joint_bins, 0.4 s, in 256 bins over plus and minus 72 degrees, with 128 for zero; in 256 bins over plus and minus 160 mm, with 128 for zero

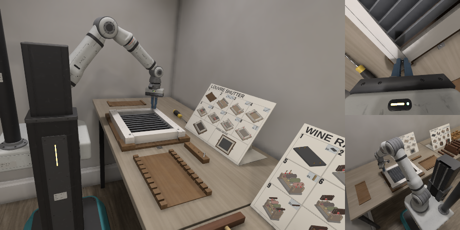R joints 79 31 98 0 50 135, 167 -539 70, 0 0 -100, 56 83 0, 8. Torso joints 429. Base. Camera -984 -59 445, 83 -45 -32, -45 -89 9

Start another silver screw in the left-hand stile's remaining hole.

128 128 128 129 128 169 1 128 128 128 128
